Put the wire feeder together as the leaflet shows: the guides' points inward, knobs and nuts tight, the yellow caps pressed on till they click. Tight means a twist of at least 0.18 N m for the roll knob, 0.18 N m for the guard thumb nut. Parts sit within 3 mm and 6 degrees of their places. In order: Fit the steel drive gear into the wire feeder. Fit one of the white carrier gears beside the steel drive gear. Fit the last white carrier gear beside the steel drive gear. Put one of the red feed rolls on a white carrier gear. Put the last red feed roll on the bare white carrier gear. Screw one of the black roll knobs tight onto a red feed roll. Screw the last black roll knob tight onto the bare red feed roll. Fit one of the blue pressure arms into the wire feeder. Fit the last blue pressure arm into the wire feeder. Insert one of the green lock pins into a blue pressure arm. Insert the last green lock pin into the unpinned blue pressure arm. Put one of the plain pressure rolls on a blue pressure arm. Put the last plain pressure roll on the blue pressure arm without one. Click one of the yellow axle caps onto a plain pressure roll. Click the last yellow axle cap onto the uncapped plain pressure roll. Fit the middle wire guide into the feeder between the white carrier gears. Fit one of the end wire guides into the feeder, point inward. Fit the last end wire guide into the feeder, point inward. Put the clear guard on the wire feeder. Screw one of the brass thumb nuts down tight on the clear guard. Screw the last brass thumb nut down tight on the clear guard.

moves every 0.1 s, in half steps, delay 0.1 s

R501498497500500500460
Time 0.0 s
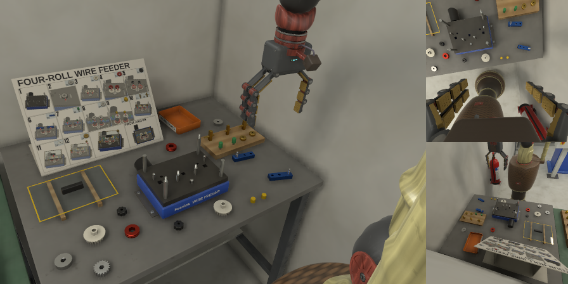C535 R545602421500600500588500548132e561477332

R494500491500500500460
R483504479500498500460
R466510464500492500500
R452514450500484500460
R438520436500476500460
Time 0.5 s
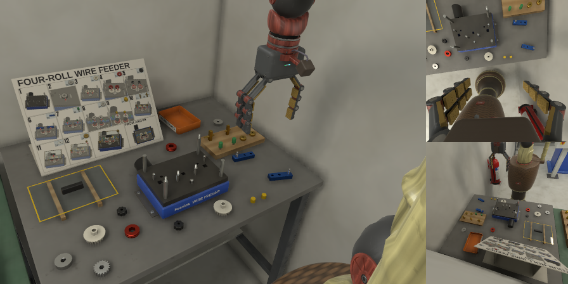C535 R540604416501600500586499551118e561477330

R426524428501466502460
R419528420499462503460
R417530417499460503463
R417530417499460503500
R420530418499460503500
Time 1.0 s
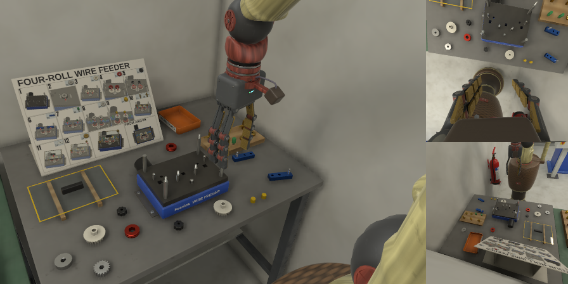C535 R519612395501600501565499576073e558477323

R421528420499460503500
R421528422497460503500
R429524429497468503500
R441522439497480503500
R458514454497490503500
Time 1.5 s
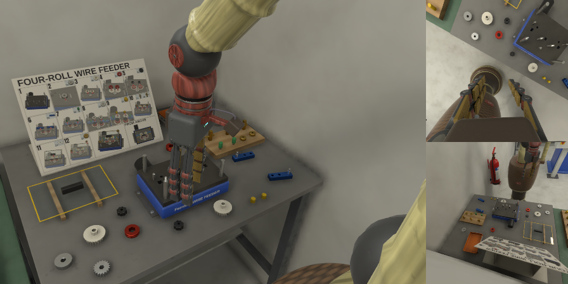C535 R498620375501600501537499593059e552478320

R473508470
R484504483
hold
hold
R503496501500500500500
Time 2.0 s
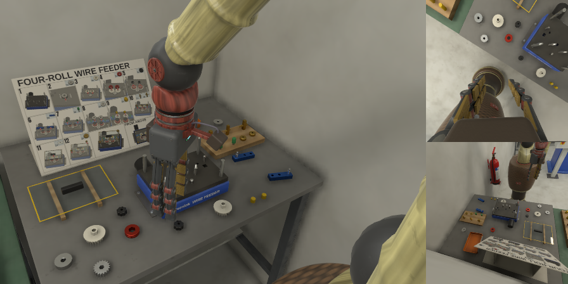C535 R492622369500600500534500594059e549479320

hold
hold
B505496500
B513490500
B522483500
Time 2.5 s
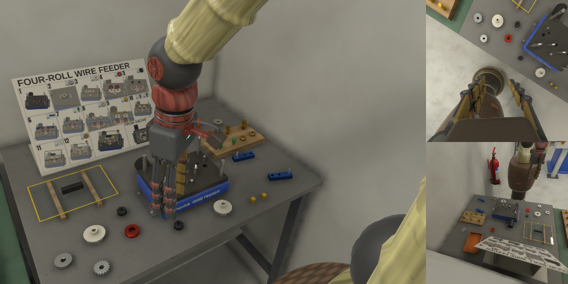C535 R492622370500600501534499594059e549479321

B529478500
B534474500
B538471500
B540469500
R502496495 B539470500
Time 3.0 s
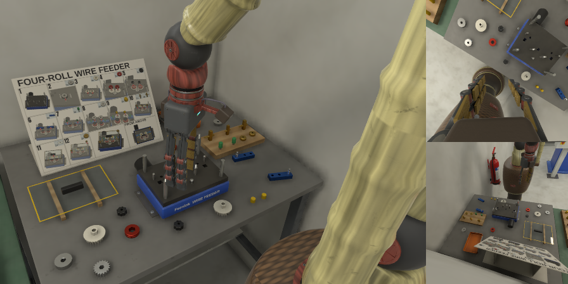C535 R496622393500600500534500594059e552479341

B535473500
B530477500
B524482500
B516488500
B508494500
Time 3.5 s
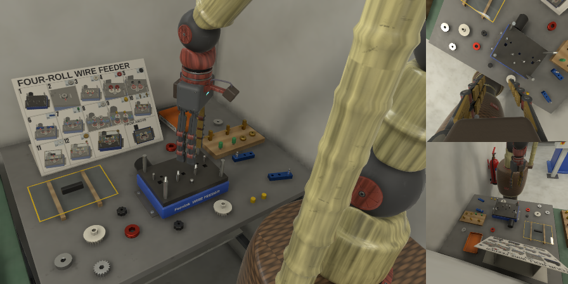C535 R499622413500600500534500594059e556479362

hold
hold
hold
hold
hold
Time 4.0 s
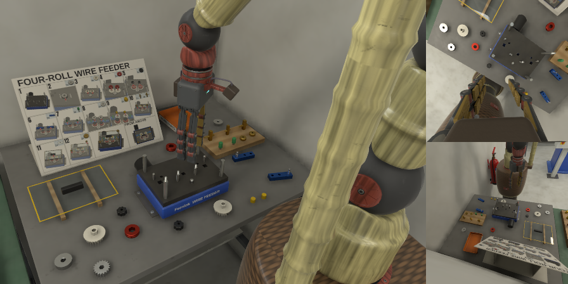C535 R499622414500600500534500594059e556479365

hold
hold
hold
R494506490
R482518481
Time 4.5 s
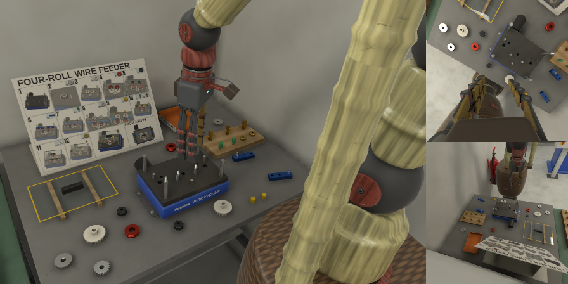C535 R499622414500600500534500594059e556479365

R468530470
R458538459
R449548447
R441556439
R437562435
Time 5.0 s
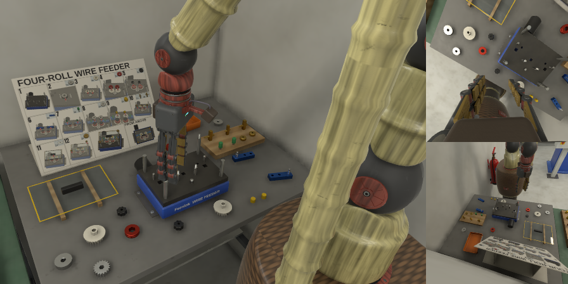C535 R488633403501600500534499594059e546482367

R435562435
R437562435
R435560435
R435560435
R435560435
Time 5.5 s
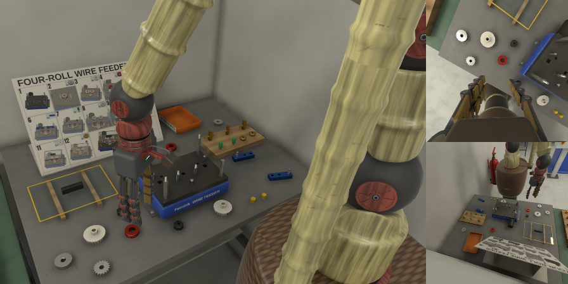C535 R470651386501600501534499594059e526492367

R436560437
R439558440
R450552449
R460546460
R478536477
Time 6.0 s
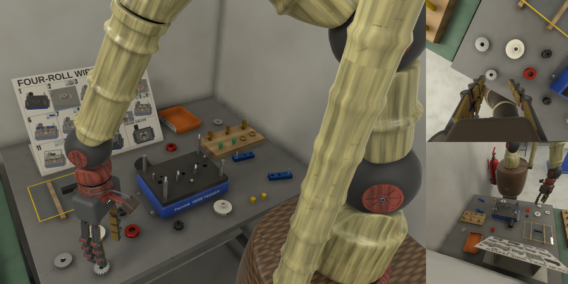C535 R454667371501600501534499594059e506505362

R491526488
R499512496
hold
hold
hold
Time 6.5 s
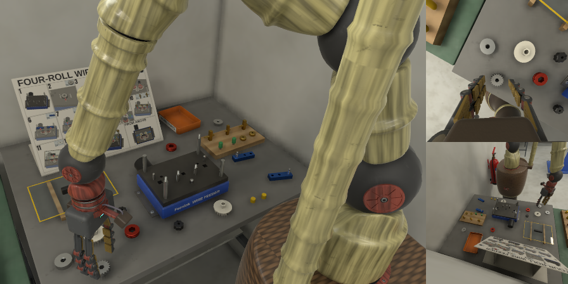C535 R451673368500600500534500594059e501510361

hold
hold
R504494500
hold
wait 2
R502506499
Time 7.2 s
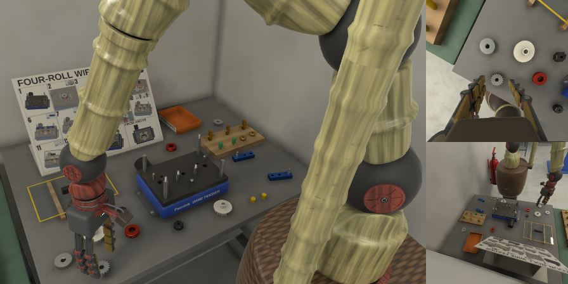C535 R452672368500600500534500594059e502510361

R504516499
R504522499
R502520499501500502466
R503516501
R504510500
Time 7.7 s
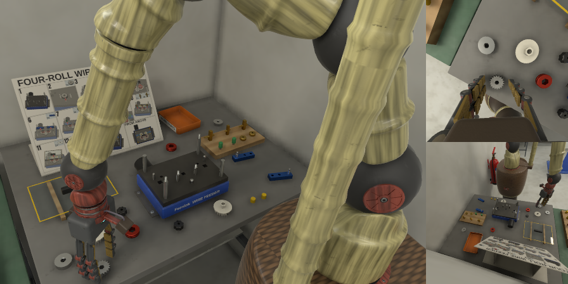C535 R452677368500600500534500594059e499513361

R502504499
hold
hold
hold
hold
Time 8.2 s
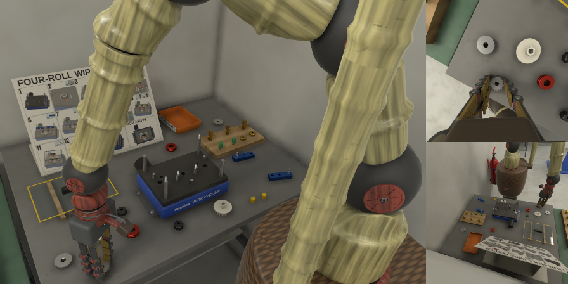C535 R452679368500600500534500594034e498515361

hold
R504478500
R506458504500498500500
R516440519500494500500
R533434539500488500500
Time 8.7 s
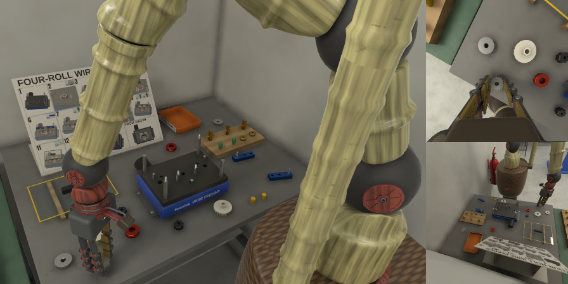C535 R452674369499600500533500594033e500511361

R546430557500478500500
R556430570501470497500
R558430576501464497500
R558432576502462499500
R558432576502462499500
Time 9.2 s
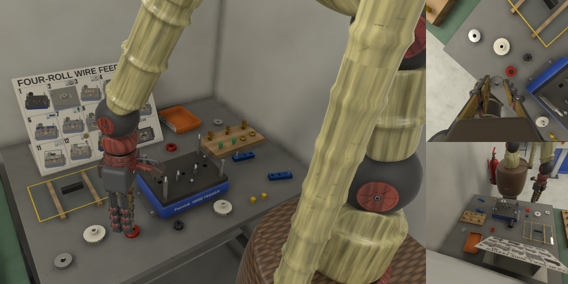C535 R465655387499600500509501600033e517498368

R561432577501462497500
R562438581501462497500
R564448584503462497500
R567466587503462497500
R569484591502462499500
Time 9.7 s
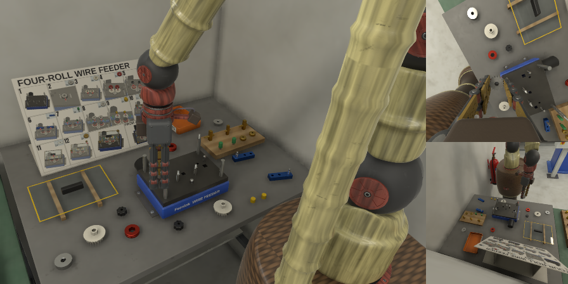C535 R481640408499600500473500596033e535488373

R571506590502462499500
R567526587504464499500
R556548575504470499500
R543564558502478499500
R528564532501488497500
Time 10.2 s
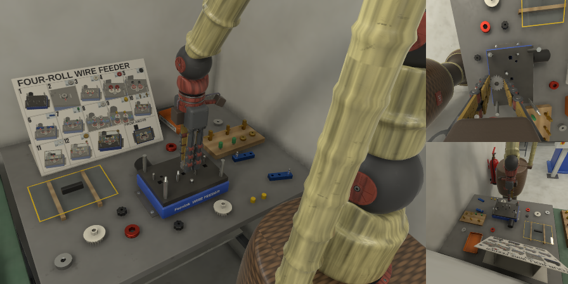C535 R497647431499600499445500584033e540490385

R512554513504494499500
R504536500
R504520499
R502508499
hold
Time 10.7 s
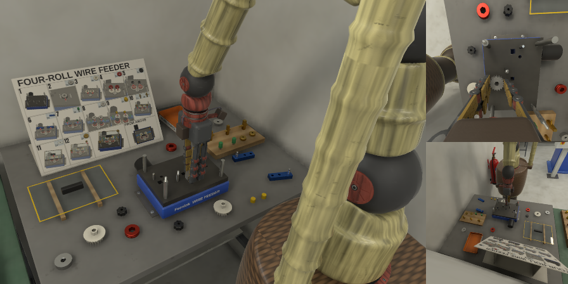C535 R499658434500600501442500581033e535497393

R503498501
hold
hold
R504502499
R504506499
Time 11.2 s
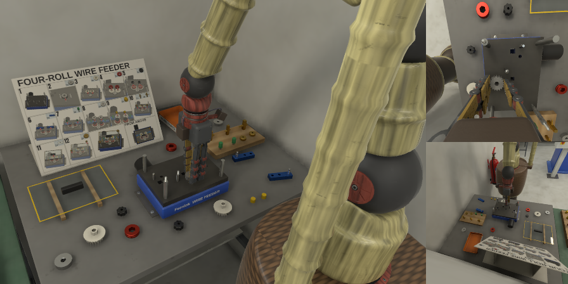C535 R499659434500600501442499581033e535498394

R504508499
R504506499
R504504499
R502502499
R502502499
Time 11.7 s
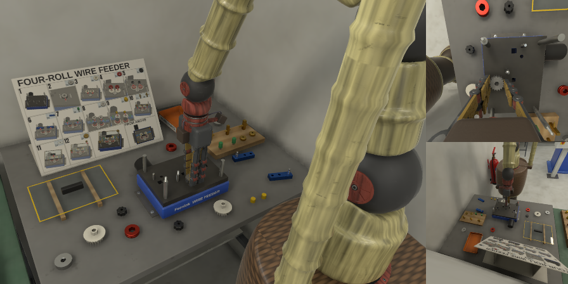C535 R500661434500600501442499581033e534499395

hold
hold
hold
R504500499
R504506499498500501512
R502506499
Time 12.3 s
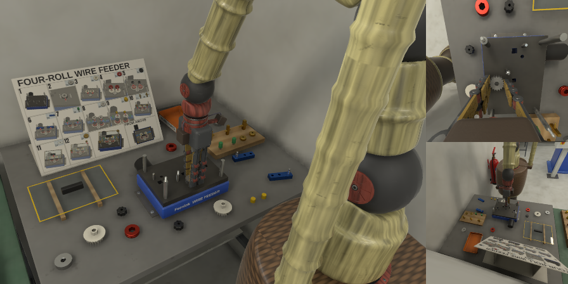C535 R500662434500600500442500581033e533500396

R502504499
hold
hold
hold
hold
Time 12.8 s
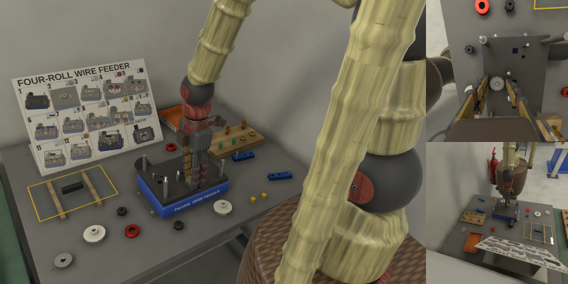C535 R500664433500600500442500581046e533501397

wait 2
R502480499
R502462499500500500494
R500438496
R494424490500500500500
R470418478
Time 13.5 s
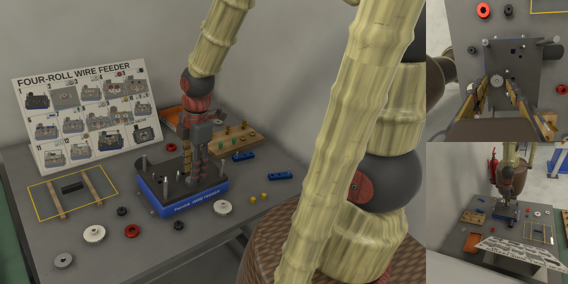C535 R499657433500600500442500581046e536497393

R448424461
R425446446499502498500
R413470438
R409490433498502501500
R407502434
